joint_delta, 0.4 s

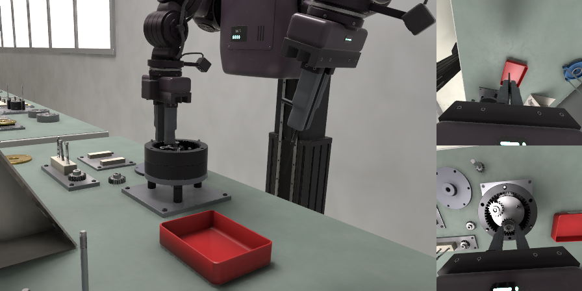R joints 113 -6 -118 89 -60 23 6, 434 77 135, 0 0 -100, 1 100 0, 23. L joints 142 70 -143 91 -81 29 24, 459 428 222, 4 -26 -97, 99 14 0, 5. Torso joints 780. Base. Camera 855 725 293, -64 -74 -22, -76 65 4

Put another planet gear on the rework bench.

R496503499506502494502500 L500500500500500500500495 B500500500
